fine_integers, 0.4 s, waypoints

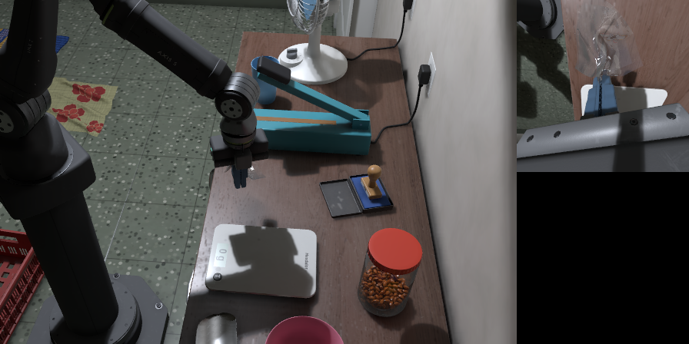R 442 289 917, 0 0 -100, 43 90 0, 2. Camera 1104 -221 1759, -55 46 -70, 64 77 0
44154,28928,91660,-6917,-30644,1,160

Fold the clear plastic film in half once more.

43214,28142,89938,-11120,-29378,6,0
